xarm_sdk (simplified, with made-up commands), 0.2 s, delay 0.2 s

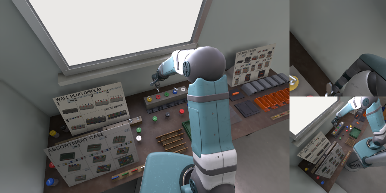R 597 228 208, -7 -20 -98, 81 56 -17, 0, tips 15 38 124, 16 56 126, 7 45 65. Base. Camera 11 189 910, 56 12 -82, 21 -98 0
arm.set_servo_cartesian([596.8, 227.8, 208.4, -170.2, 7.1, 126.0])
arm.set_gripper_position(0)
arm.move_thumb(15.2, 37.7, 124.4)
arm.move_index(15.9, 56.0, 126.1)
arm.move_middle(6.7, 44.9, 64.7)
base.move(0.0, 0.0, 0.0)

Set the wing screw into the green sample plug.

arm.set_servo_cartesian([623.7, 169.7, 193.3, -180.0, -3.1, 101.0])
arm.move_thumb(16.1, 45.6, 122.1)
arm.move_index(16.9, 47.4, 123.2)
arm.move_middle(6.7, 44.9, 64.5)
base.move(0.1, 0.0, 0.0)
